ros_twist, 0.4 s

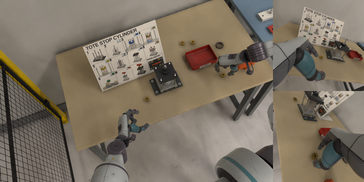R 584 -236 47, 0 0 -100, 85 53 0, 26, tips 21 26 153, 22 90 155, 9 54 92. L 575 315 140, 3 -77 -64, -100 -3 0, 42, tips 21 -15 153, 21 -101 154, 8 -54 93. Base. Camera 121 445 1350, 44 -14 -89, -52 -85 -12

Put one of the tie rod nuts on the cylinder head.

right_twist: {linear: {x: 0.000, y: 0.000, z: -0.047}, angular: {x: 0.00, y: 0.00, z: 0.00}}
right_gripper: {position: 0.026}
right_thumb: {thumb_x: 0.000, thumb_y: 0.000, thumb_z: 0.000}
right_index: {index_x: 0.000, index_y: 0.000, index_z: 0.000}
right_middle: {middle_x: 0.000, middle_y: 0.000, middle_z: 0.000}
left_twist: {linear: {x: 0.000, y: 0.000, z: 0.000}, angular: {x: 0.00, y: 0.00, z: 0.00}}
left_gripper: {position: 0.043}
left_thumb: {thumb_x: 0.000, thumb_y: 0.000, thumb_z: 0.000}
left_index: {index_x: 0.000, index_y: 0.000, index_z: 0.000}
left_middle: {middle_x: 0.000, middle_y: 0.000, middle_z: 0.000}
cmd_vel: {linear: {x: 0.000, y: 0.000}, angular: {z: 0.000}}
